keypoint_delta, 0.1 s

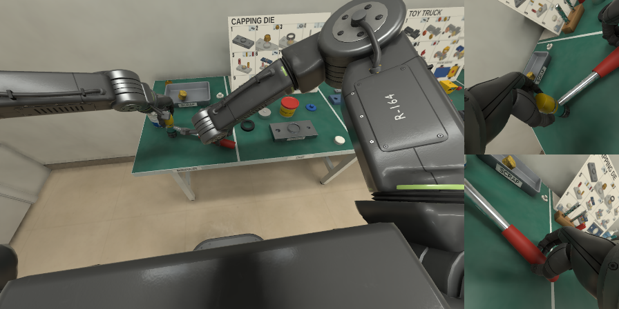R -44 451 359, 0 100 1, 22 -1 97, 22, tips 13 21 104, 20 56 105, 5 55 105, -9 36 47, -18 35 42. L -220 382 396, -17 98 5, -25 1 -97, 27, tips 13 -12 104, 13 -67 105, 5 -36 62, -8 -34 55, -18 -33 50. Base. Camera 479, 0 84 55, 100 0 0

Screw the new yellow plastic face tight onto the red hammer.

R500503500503499513497499485t502518495i499491498m500493498r500500500l500500500 L499499500509502498495498509t500500500i500501500m500500500r500500500l500500500 B500500500
